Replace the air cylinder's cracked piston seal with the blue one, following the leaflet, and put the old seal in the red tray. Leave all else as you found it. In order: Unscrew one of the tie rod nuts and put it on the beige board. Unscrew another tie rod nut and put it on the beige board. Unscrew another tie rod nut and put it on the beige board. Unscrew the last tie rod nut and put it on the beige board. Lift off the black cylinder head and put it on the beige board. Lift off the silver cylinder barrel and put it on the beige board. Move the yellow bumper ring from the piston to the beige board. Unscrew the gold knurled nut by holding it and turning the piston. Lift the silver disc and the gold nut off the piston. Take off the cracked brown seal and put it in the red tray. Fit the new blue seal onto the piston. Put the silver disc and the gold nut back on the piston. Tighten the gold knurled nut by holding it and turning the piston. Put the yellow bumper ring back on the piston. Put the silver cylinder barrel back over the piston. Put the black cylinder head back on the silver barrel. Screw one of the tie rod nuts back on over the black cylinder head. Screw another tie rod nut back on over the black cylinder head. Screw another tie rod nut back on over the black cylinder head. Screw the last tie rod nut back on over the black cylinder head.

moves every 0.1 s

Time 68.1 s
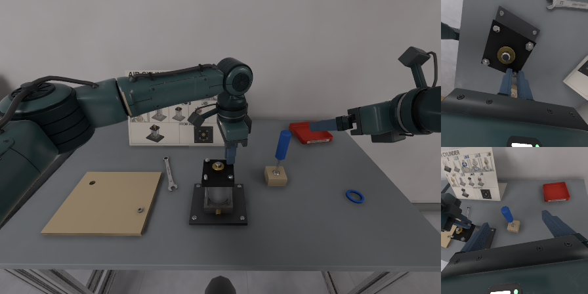C538 R561555344473558577594500533110e629537251 L503585346500600500469500595012e437534312 E500538

L500500500500437500500e501497500
L500500500500437500500
L501500500500437500500
L501499500500437500500e499497499
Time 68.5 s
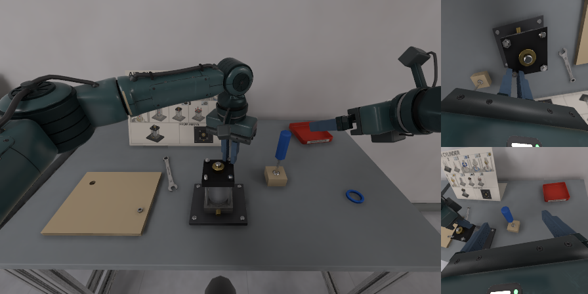C538 R561555344473558577594500533110e630537251 L503586346500600500406500534012e437534312 E500538

L501499500500437500500
L500500500500437500500
L500500500500437500500e498498499
L500500500500438500500
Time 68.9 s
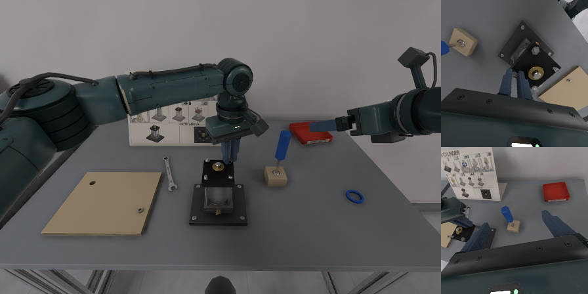C538 R561556344473558577594500533110e629537251 L504586346500600500414500448012e437533312 E500538

L500500499500439500500e501495500
L500500499500447500500
L501500499500459500500
L501500499500475500500
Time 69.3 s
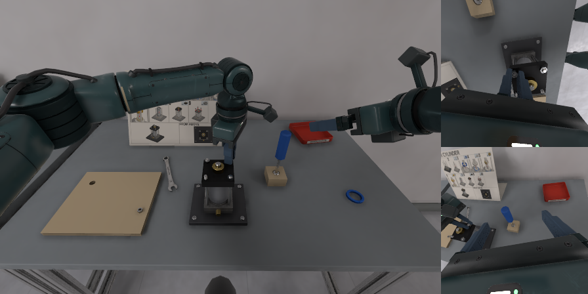C538 R561555344473558577594500533110e630537251 L504585346500600500467500406012e437532311 E500538

L500500500500488500515
L500500500500496500508
L500500500
hold
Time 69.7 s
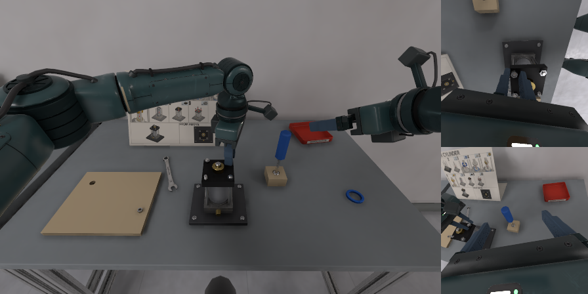C538 R561555344473558577594500533110e629537251 L504585346500600500473500404020e437532311 E500538

L500500500500504500500
L500500500500525500500
L500499500500548500500e500500500
L500499500500560500500
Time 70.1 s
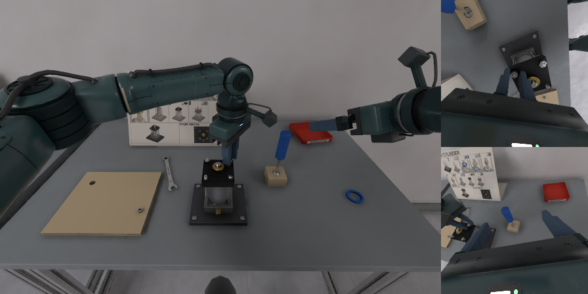C538 R561555344473558577594500533110e629538251 L504585346500600500434500425020e437532311 E500538

L500500500500562500500
L500501500500563500500e499504500
L500500500500563500500
L500500500500563500500e500501500
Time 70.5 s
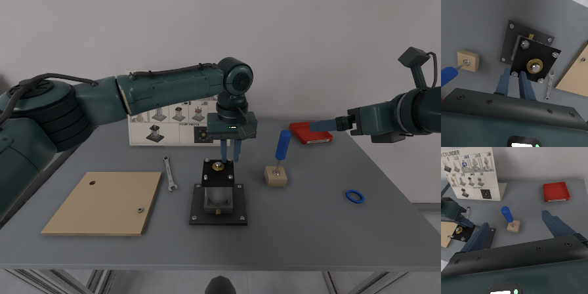C538 R561555344473558577594500533110e629537251 L504585346500600500400500506020e437533312 E500538

L500501500500563500500
L500500500500562500500
L500500500500563500500e500501500
L500500500500563500500
